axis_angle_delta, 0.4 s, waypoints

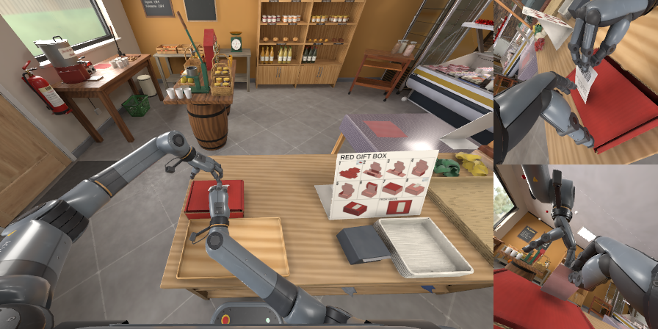R 524 117 975, 88 8 -47, 47 -2 88, 0, tips 17 37 123, 24 48 124, 6 50 124, -14 42 56. L 593 178 961, 12 13 -98, -4 99 13, 96, tips 17 13 122, 29 -106 123, 6 -107 125, -18 -107 121. Base. Head 0 46. Camera 131 0 1522, 70 0 -72, 0 -100 0

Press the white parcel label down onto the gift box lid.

right position: -0.1 0.1 -0.9; rotation: 1.00 -0.01 0.05 2.2; thumb: 0.1 1.0 -0.3; index: -0.1 -0.7 -0.3; middle: 0.0 -0.3 -0.1; ring: 0.0 0.0 0.0
left position: -0.2 0.0 -1.0; thumb: 0.0 0.0 0.0; index: 0.0 0.0 0.1; middle: 0.0 0.0 0.0; ring: 0.0 0.0 0.0
base: 0.0 0.0 0.0
head: 0.1 0.0
